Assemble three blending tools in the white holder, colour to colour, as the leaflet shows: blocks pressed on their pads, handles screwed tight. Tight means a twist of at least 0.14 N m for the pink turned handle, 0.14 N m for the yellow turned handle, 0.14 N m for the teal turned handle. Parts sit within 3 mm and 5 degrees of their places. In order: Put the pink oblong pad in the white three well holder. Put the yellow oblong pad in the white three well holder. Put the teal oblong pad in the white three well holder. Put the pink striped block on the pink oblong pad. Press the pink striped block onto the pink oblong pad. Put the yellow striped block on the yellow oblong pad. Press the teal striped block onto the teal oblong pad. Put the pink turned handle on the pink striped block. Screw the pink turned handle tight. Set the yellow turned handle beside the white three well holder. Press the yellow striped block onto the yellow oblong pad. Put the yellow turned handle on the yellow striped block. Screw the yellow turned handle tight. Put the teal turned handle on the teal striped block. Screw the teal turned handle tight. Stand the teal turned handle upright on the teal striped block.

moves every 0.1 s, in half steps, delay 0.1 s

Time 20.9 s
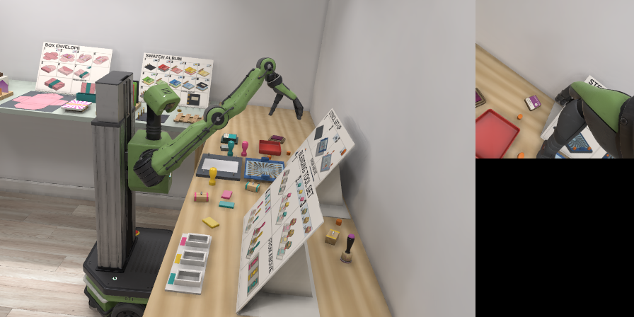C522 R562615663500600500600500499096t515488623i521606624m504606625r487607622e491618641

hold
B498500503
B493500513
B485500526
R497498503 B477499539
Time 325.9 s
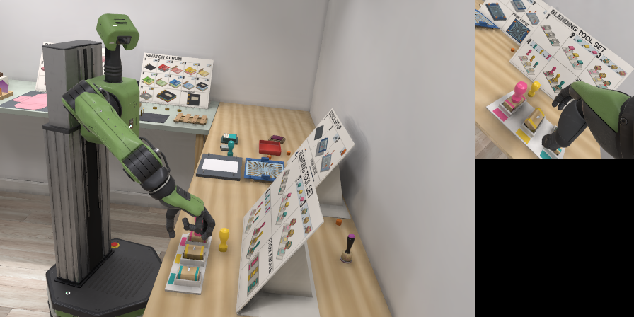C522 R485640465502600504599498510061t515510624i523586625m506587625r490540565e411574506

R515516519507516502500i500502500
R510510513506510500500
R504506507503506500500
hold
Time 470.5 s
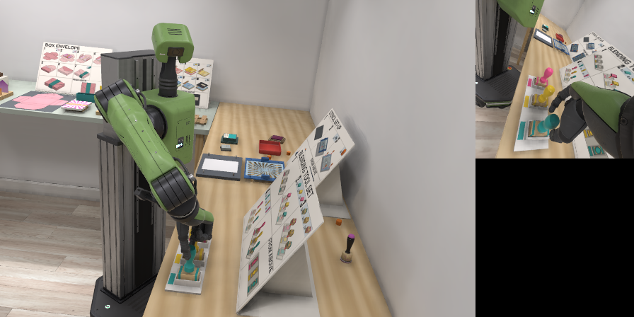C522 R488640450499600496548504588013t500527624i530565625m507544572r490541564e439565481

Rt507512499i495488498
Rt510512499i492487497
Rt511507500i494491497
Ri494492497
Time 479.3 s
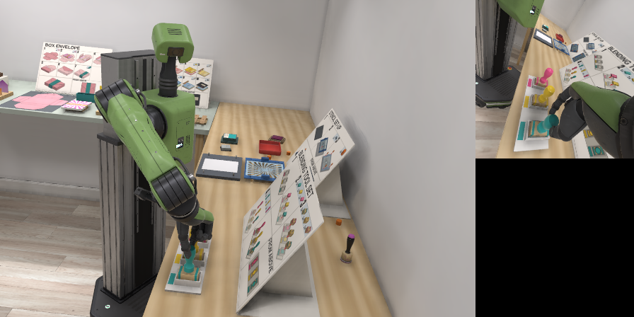C522 R488640450499600496548504588011t509528624i521563625m507544572r490541564e439565481

Rt505500499i497501500
Rt502498499i499504500
Rt500496500i499506500
Rt498496500i501504500
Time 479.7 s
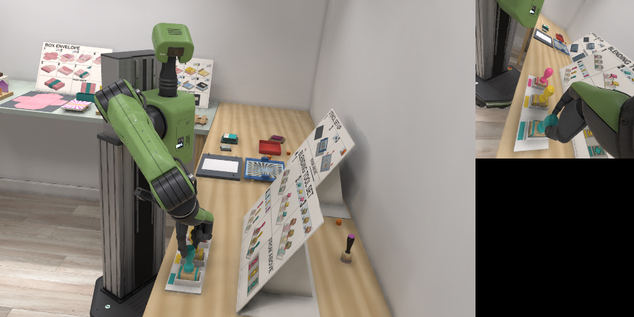C522 R488640450499600496548504588015t517525624i515566625m507544572r490541564e439565481

Rt491498500i507501500
Rt485503500i514496500
Rt483508500i516492500
Rt489509500i511492500
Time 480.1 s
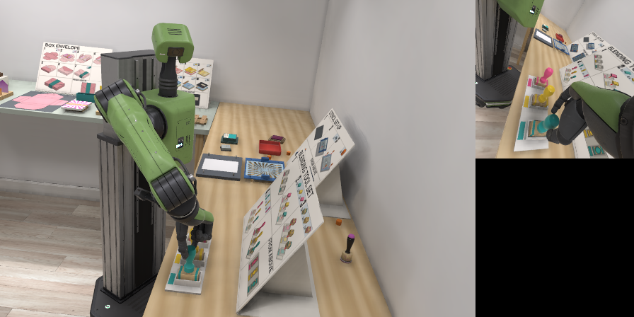C522 R488640450499600496548504588019t509523624i522569625m507544572r490541564e439565481

Rt498511500i502491499
R501500501t507512499i495488497
Rt510513499i492487497
Rt511507500i494491498
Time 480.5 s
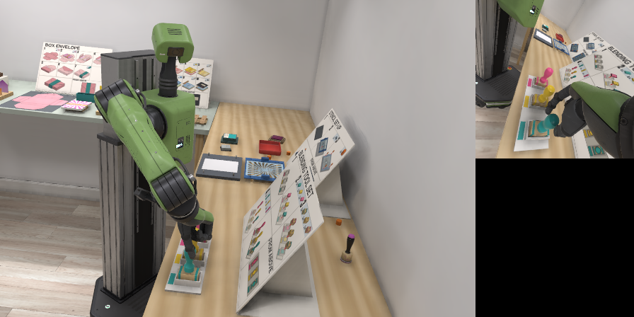C522 R488641450499600496548504588003t500534624i531558625m507544572r490541564e439565481

Rt511506499i494492497
Ri494493496
Rt512507498i493493496
Rt512508497i492492496
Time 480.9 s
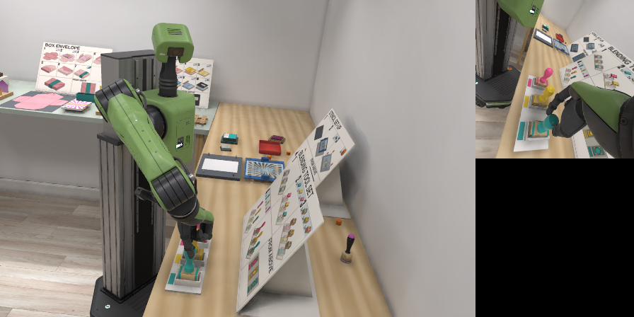C522 R488640450499600496548504588005t503531624i528559625m507544572r490541564e439565481

Rt513510497i492492497
Rt512511496i493491496
Rt511513496
Rt509514496i498489497
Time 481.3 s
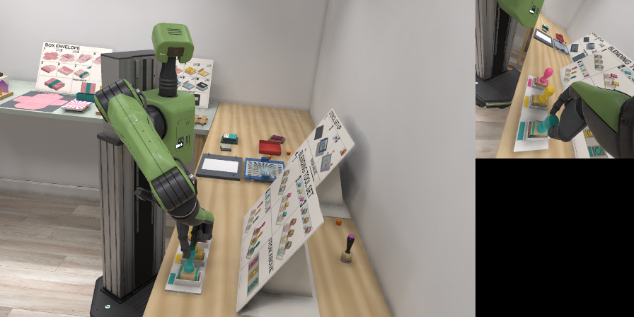C522 R488640450499600496548504588012t511527624i519564625m507544572r490541564e439565481

Rt504499500i498502501
Rt502496500i498505501
Rt500495500i499505500
Rt495497499i505503499
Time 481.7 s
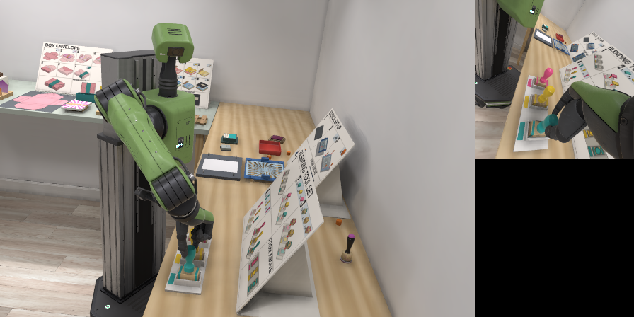C522 R488640450499600496548504588015t517525624i515567626m507544572r490541564e439565481

Rt487501500i512499500
R500500500t482506500i516494500
Rt485508500i514492500
Rt494510500i505491499
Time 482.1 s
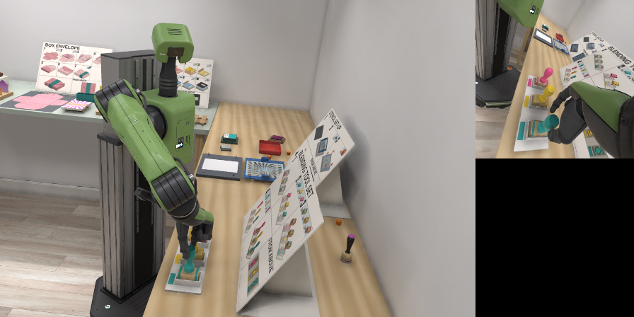C522 R488641450499600496548504588017t505524624i526568626m507544572r490541564e439565481

Rt504512500i497489498
Rt510513499i493487497
Rt512508499i494491497
Ri494492497
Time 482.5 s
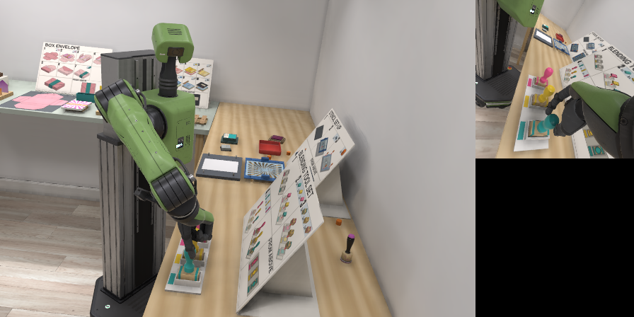C522 R488641450499600496548504588002t500534624i530558625m507544572r490541564e439565481

Rt511506499
Rt511507498i493492496
Rt512508497i492492496
Rt513509497i492492496
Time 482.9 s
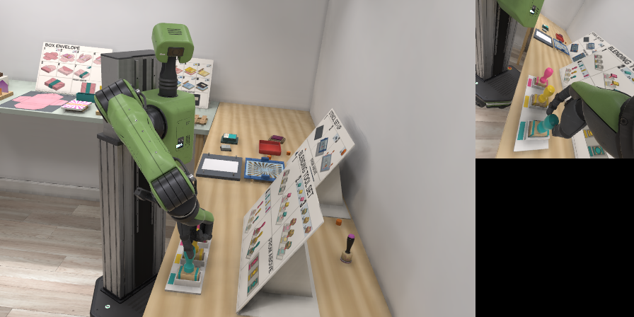C522 R488640450499600496548504588006t503531624i528560625m507544572r490541564e439565481

Rt513510497i493491497
Rt512512496i494490496
Rt510513496
Rt505500500i497502500
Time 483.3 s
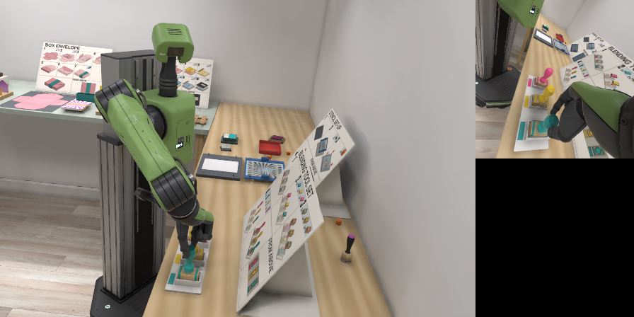C522 R488641450499600496548504588013t512526624i518564625m507544572r490541564e439565481

Rt502497500i498504500
Rt501496500i499506500
Rt497497500i502504500
Rt490500500i509501500
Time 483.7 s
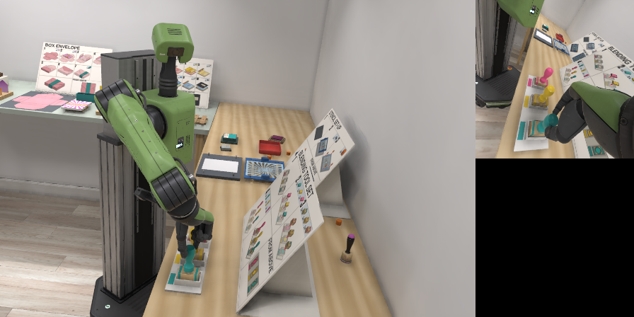C522 R488641450499600496548504588017t516524624i515568625m507544572r490541564e439565481

Rt484504500i515496500
Rt484508500i516492500
Rt490509500i509491500
Rt500511500i500490499
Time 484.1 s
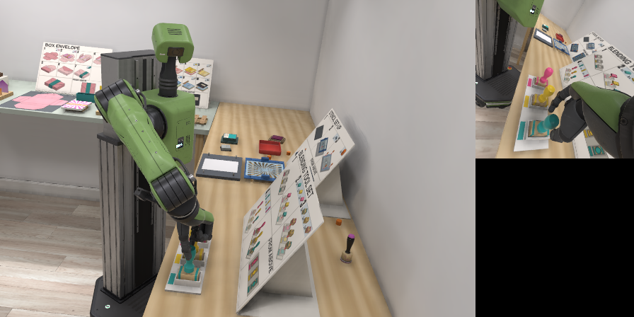C522 R488641450499600496548504588015t501526624i529566625m507544572r490541564e439565481

Rt508513499i493488497
Rt511512498i493488496
Rt511507499i494491497
Rt511506499i494492497
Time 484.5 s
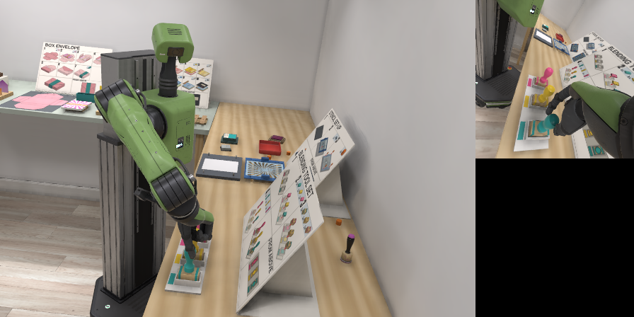C522 R488641450499600496548504588002t500534624i530559625m507544572r490541564e439565481

Rt511506499i493492497
Rt512507498i493492496
Rt513508497i493492496
Rt514510497i493491496
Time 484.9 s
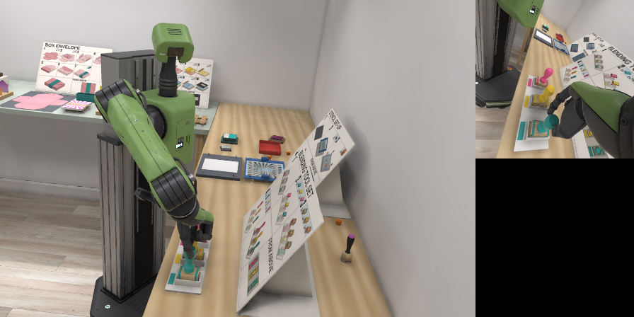C522 R488641450499600496548504588007t503530624i526561625m507544572r490541564e439565481

Rt513512496i494490496
Rt511513496i496489496
Ri498489497
Rt502499499i497503500
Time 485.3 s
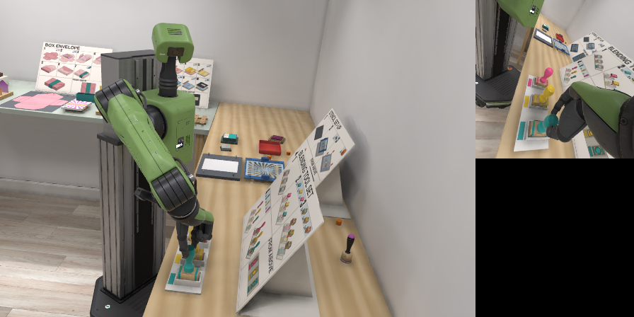C522 R488641450499600496548504588013t515526624i517564625m507544572r490541564e439565481

Rt500496499i498506500
Rt499495500i500505500
Rt493497500i507503500
Rt486502500i513498500
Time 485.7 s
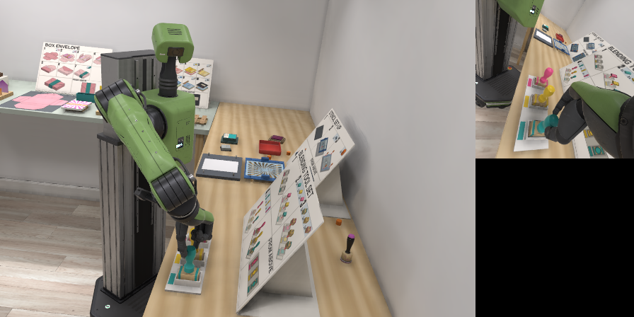C522 R488641450499600496548504588018t517523624i515569625m507544572r490541564e439565481

Rt482507500i516493500
Rt487509500i512491500
Rt496510500i504490499
Rt506512500i496489498
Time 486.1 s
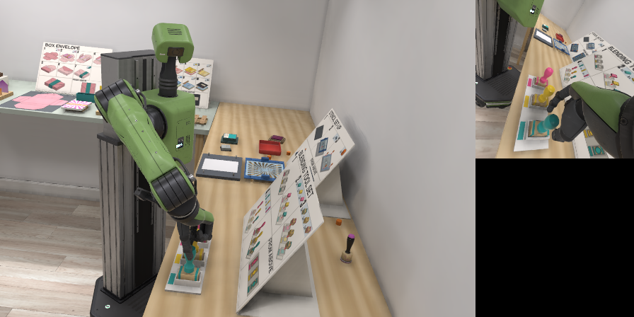C522 R488641450499600496548504588012t499527624i532564625m507544572r490541564e439565481

Rt510513499i492487497
Rt511507500i494491498
Ri494492497
Rt511506499
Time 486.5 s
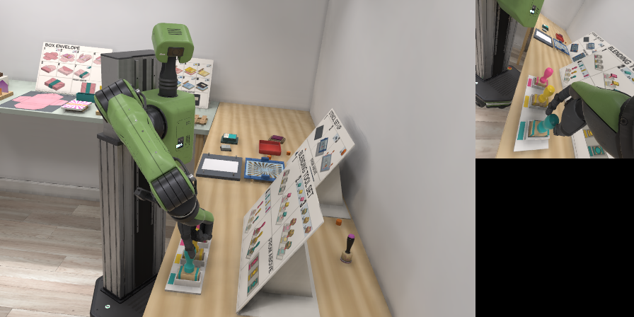C522 R488640450499600496548504588002t501534624i530558625m507544572r490541564e439565481

Rt512507498i493493496
R500502500t513508497i493493496
Rt513509497i492492496
Rt513511496i493491496
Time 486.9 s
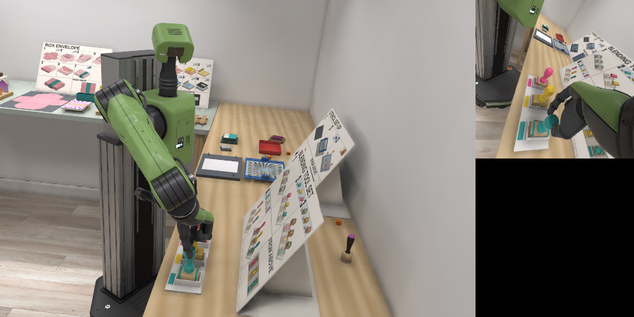C522 R488641450499600496548504588008t505530624i525561625m507544572r490541564e439565481

Rt512512496i494490496
Rt510513496i496489497
Rt505499500i497502500
Rt502496500i498505500
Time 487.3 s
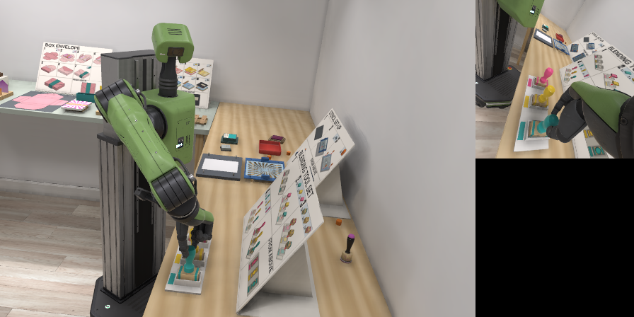C522 R488641450499600496548504588013t516527624i515565625m507544572r490541564e439565481

Ri499505500
Rt496497500i504504500
Rt489500500i511500500
Rt483505500i516495500
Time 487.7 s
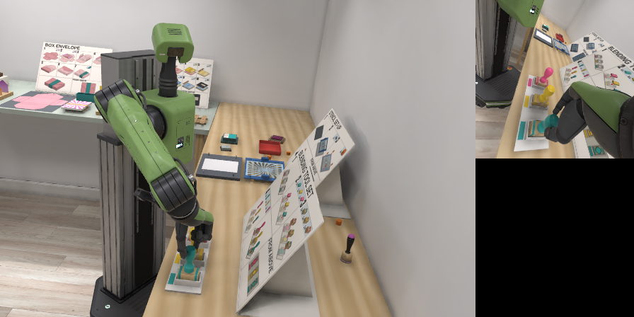C522 R488641450499600496548504588019t516523624i515570625m507544572r490541564e439565481

Rt484508500i515492500
Rt492510500i507491500
Rt502511499i498489498
Rt509513499i492487497
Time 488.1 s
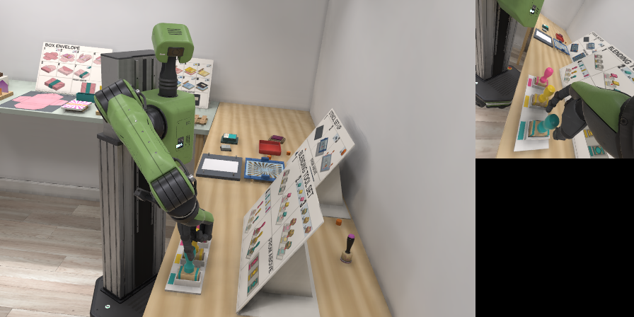C522 R488641450499600496548504588009t498529624i533563625m507544572r490541564e439565481

Rt511508499
Rt511506500
Rt511506499i494492497
Rt512507498
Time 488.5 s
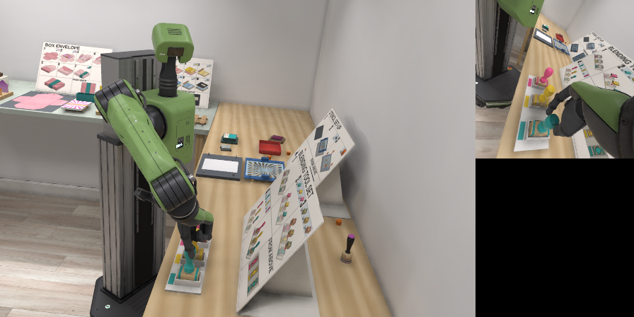C522 R488641450499600496548504588004t501533624i529559625m507544572r490541564e439565481

Rt512508497i493492496
Rt513509497i493492496
Rt513510497i492491496
Rt512511497i493490496
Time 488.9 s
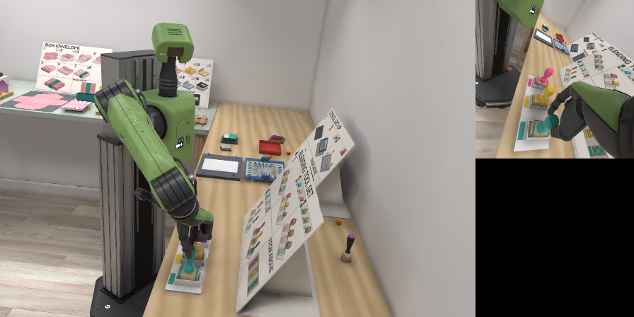C522 R488641450499600496548504588009t506529624i524562625m507544572r490541564e439565481

Rt510513496
Rt505500500i497501500
Rt502498499i498504500
Rt501496500i498506500
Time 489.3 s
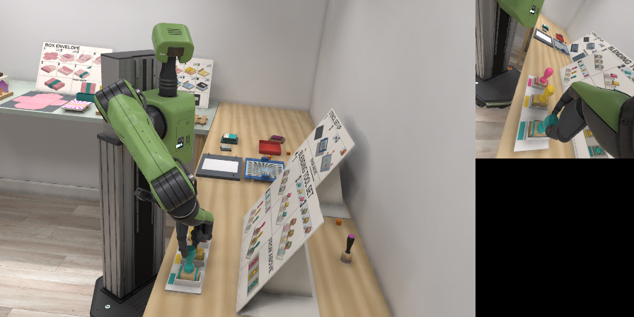C522 R488641450499600496548504588014t516526624i516565625m507544572r490541564e439565481

Rt499496500i501504500
Rt492498500i508501500
Rt485503500i515496500
Rt482508500i516492500
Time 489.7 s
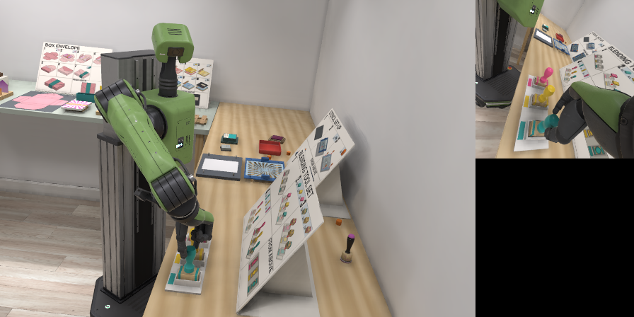C522 R488641450499600496548504588020t514522624i517570625m507544572r490541564e439565481

Rt488509500i510492500
Rt498511500i501491499
Rt507512499i494488497
Rt511513498i493487496
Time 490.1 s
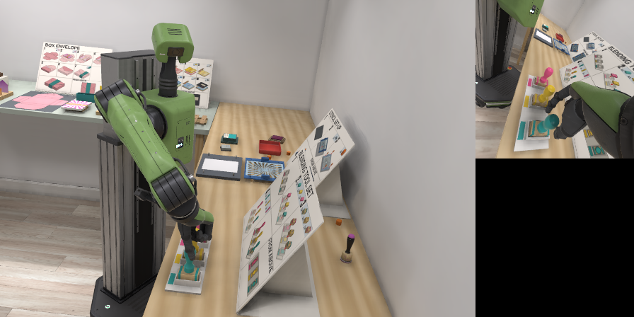C522 R488641450499600496548504588007t498531624i532561625m507544572r490541564e439565481

Rt511507499i494491497
Rt511506499i494492497
Rt511506499i493492497
Rt512507498i493492496
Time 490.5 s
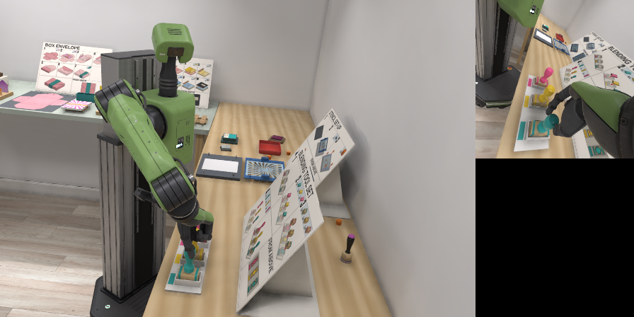C522 R488641450499600496548504588005t502532624i528559625m507544572r490541564e439565481

Rt513509497i493492496
Rt513510497i493492496
Rt513512496i494491496
Rt511513496i495489496
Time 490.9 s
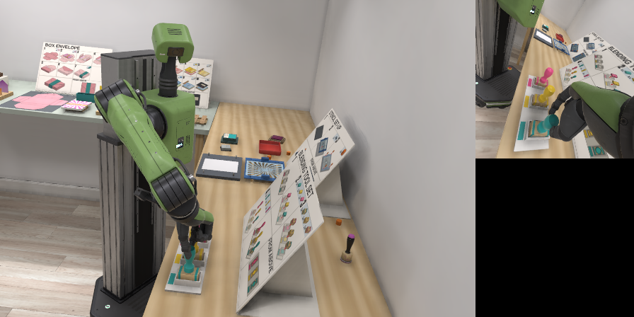C522 R488641450499600496548504588012t510527624i521563625m507544572r490541564e439565481

Ri497489497
Rt503499499i497502500
Rt501496499i498505500
Rt500495500i500505500
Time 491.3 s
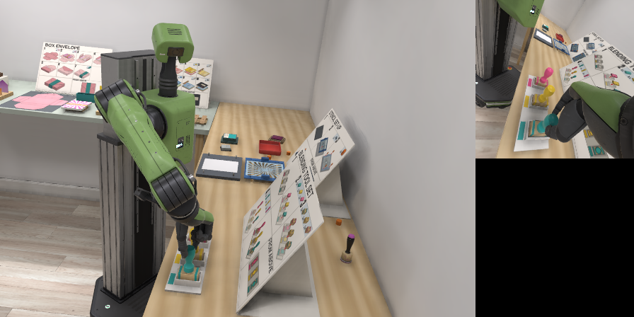C522 R488641450499600496548504588014t516526624i515566625m507544572r490541564e439565481

Rt495497500i505503500
Rt487501500i512499500
Rt482506500i516494500
Rt485509500i514492500
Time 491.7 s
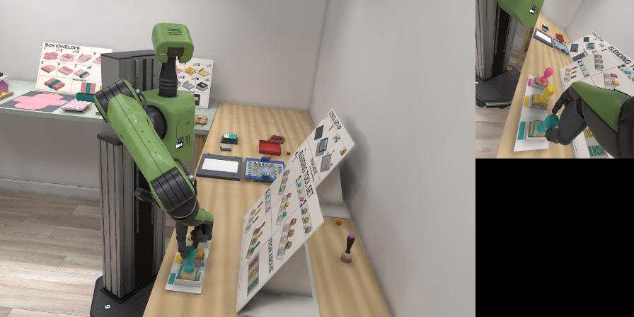C522 R488641450499600496548504588019t511522624i520569625m507544572r490541564e439565481

Rt494510500i505491499
Rt504512500i497489498
Rt510513499i492487497
Rt512507500i494491498
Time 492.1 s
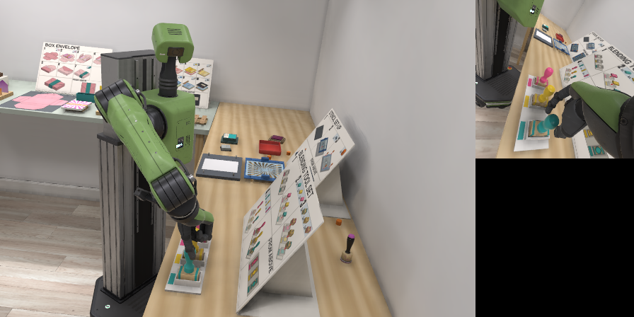C522 R488641450499600496548504588004t499533624i531559625m507544572r490541564e439565481

hold
Rt511506499i494492497
Rt511507498i493492496
Rt512508497i492493496
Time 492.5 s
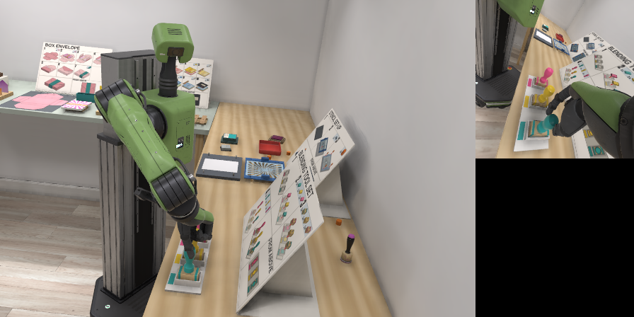C522 R488641450499600496548504588004t502532624i529559625m507544572r490541564e439565481

Rt513509497i493492496
Rt513510496i493491496
Rt512512496i494490496
Rt511513497
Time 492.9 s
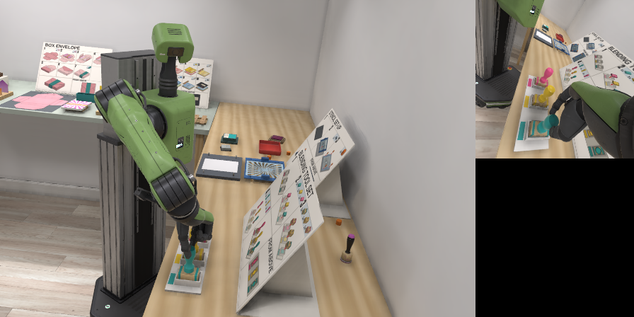C522 R488641450499600496548504588012t511527624i519564625m507544572r490541564e439565481

Rt504500500i497502500
Rt502497500i499504501
Rt501495499i499506500
Rt497496500i502504500
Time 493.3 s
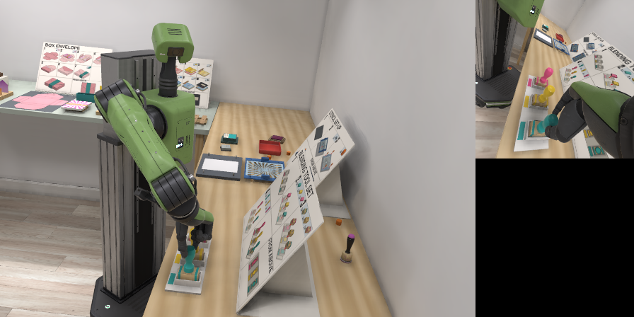C522 R488641450499600496548504588016t516525624i515567625m507544572r490541564e439565481

Rt490499500i509501500
Rt483505500i515496500
Rt483509500i516492500
Rt490509500i509491500
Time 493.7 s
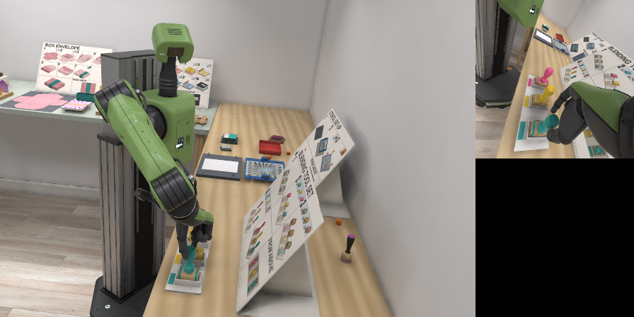C522 R488641450499600496548504588017t504524624i526568625m507544572r490541564e439565481

Rt501511500i501490499
Rt509512499i494488497
Rt510512498i492488496
Rt511506499i494492497
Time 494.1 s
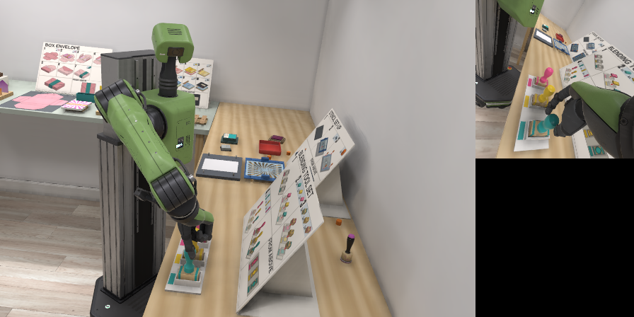C522 R488641450499600496548504588002t500535624i531558625m507544572r490541564e439565481

Ri494492497
Rt512506499i494492497
Rt512507498i493492496
Rt513508497i493492496
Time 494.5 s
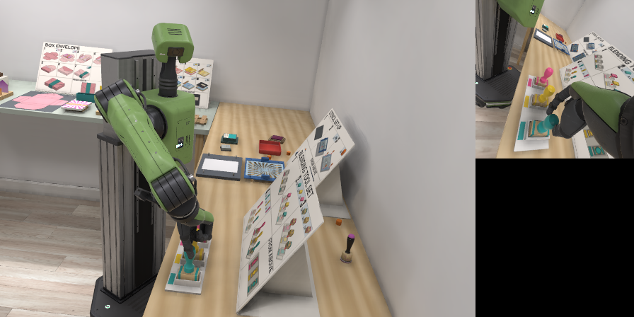C522 R488641450499600496548504588006t503531624i527560625m507544572r490541564e439565481

Rt513510497i493491496
Rt512511496i493491496
Rt511513496
Ri497489497
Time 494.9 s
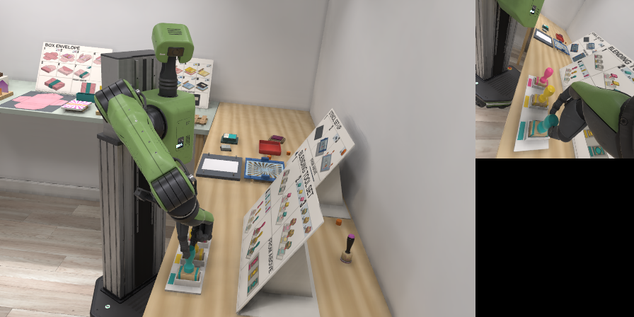C522 R488641450499600496548504588012t511527624i520564625m507544572r490541564e439565481

Rt503498500i498503500
Rt501495500i498505500
Rt499495500i500505500
R500502500t493497500i506503500
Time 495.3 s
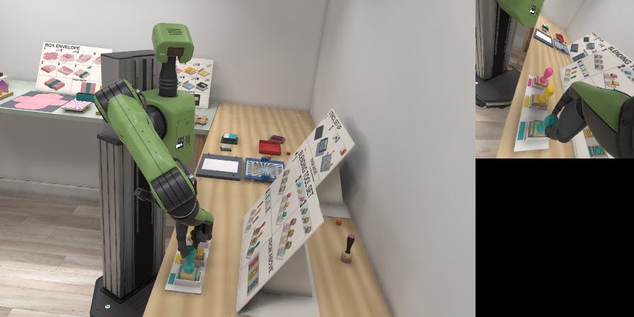C522 R488641450499600496548504588016t517525624i515567625m507544572r490541564e439565481

Rt486502500i513498500
Rt482507500i516493500
Rt487509500i512491500
Rt496510499i504491499
